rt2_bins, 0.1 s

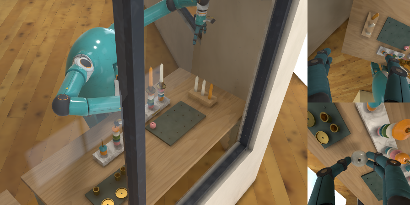R 369 -339 169, 0 0 -100, -72 69 0, 34, tips 0 -26 146, 12 25 147, -12 25 147. L 445 367 394, 0 0 -100, 0 -100 0, 126, tips 0 75 145, 12 -74 147, -12 -74 147. Base. Camera 963 -1331 1432, -32 67 -67, 90 44 1

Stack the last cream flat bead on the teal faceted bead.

0 118 120 131 128 128 138 217 128 128 128 128 128 128 128 128 128 128 128 128 128 128 128 0 128 128 128 128 128 128 128 128 128 128 128 128
